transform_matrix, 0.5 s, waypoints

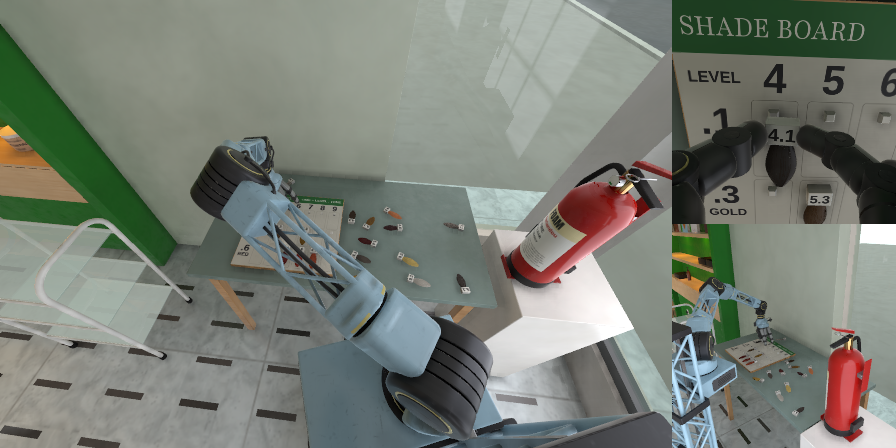R 850 271 64, -1 -1 -100, -35 -94 1, 22, tips 0 -25 175, 30 97 176, 0 20 177, -30 96 176. Camera 15 187 915, 61 -14 -78, -23 -97 0
matrix: 0.937 -0.348 -0.006 0.850 -0.348 -0.937 -0.011 0.271 -0.002 0.012 -1.000 0.064; gripper: 0.022; thumb: 0.000 -0.025 0.175; index: 0.030 0.097 0.176; middle: 0.000 0.020 0.177; ring: -0.030 0.096 0.176

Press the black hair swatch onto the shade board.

matrix: 0.937 -0.349 0.004 0.856 -0.349 -0.937 0.000 0.278 0.004 -0.001 -1.000 0.058; gripper: 0.007; thumb: 0.000 -0.012 0.171; middle: 0.000 0.000 0.170
